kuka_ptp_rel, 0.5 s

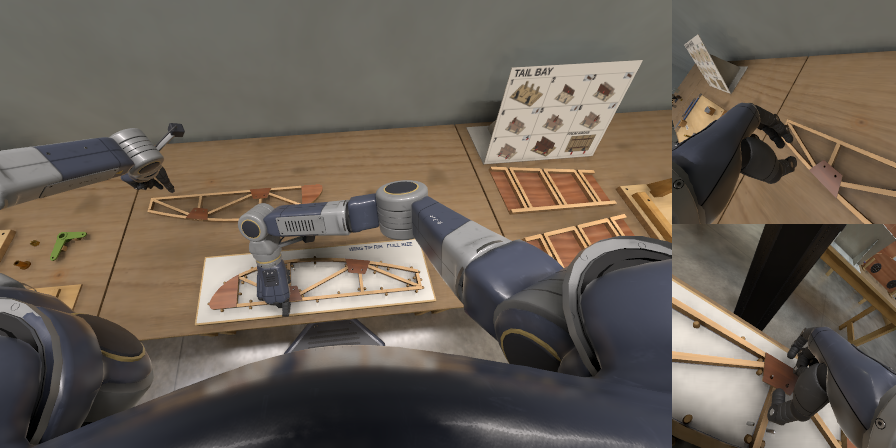R joints -18 54 -86 56 93 -86 -107, 243 109 35, -1 -7 -100, -100 1 1, 30, tips 16 16 107, 16 78 108, 6 43 74, -10 40 66, -21 39 60. L joints 53 94 -126 81 -124 57 -75, 547 426 150, 0 0 -100, -58 -82 0, 18, tips 15 -30 124, 24 -64 125, 6 -64 125, -9 -40 66, -21 -39 59. Torso joints 736. Base. Head -6 63. Camera 97 -4 717, 45 -5 -89, -10 -100 0

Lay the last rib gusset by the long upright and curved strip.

R: PTP_REL {A1 17.36, A2 0.15, A3 -5.86, A4 17.05, A5 -1.22, A6 -3.74, A7 2.87}
R: GRIP(30.2)
L: PTP_REL {A1 -0.04, A2 -0.07, A3 -0.04, A4 -0.01, A5 -0.10, A6 0.01, A7 0.10}
L: GRIP(18.6)
